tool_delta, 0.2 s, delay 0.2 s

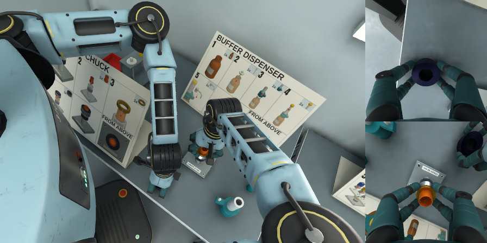R 142 596 264, 0 100 0, -99 0 14, 20, tips 19 -18 130, 19 18 130, -19 18 130, -19 -18 130. L 15 676 182, 0 100 0, 34 0 94, 39, tips 19 27 132, 19 -28 131, -19 -28 131, -19 27 131. Base. Camera 695, 10 85 52, 99 -12 0

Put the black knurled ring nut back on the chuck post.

R502498453500500500530t500485501i500514502m500514502r500486502 L500500500500500501481t500484494i500525491m500525491r500475491 B500500500
